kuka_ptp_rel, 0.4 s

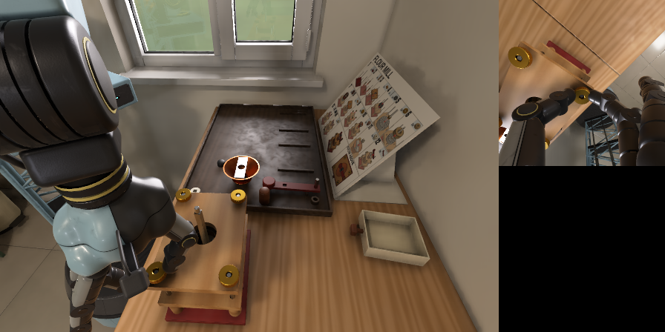R joints -19 36 -37 106 29 48 83, 695 -97 1021, 0 0 -100, -42 -91 0, 19, tips 0 -22 175, 30 99 175, 0 20 178, -30 100 175. Torso joints 555. Camera 912 -141 1364, -46 60 -66, 81 59 -3

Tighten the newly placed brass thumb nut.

PTP_REL {A1 -3.45, A2 1.88, A3 -5.27, A4 -0.12, A5 4.69, A6 1.94, A7 20.18}
GRIP(3.6)
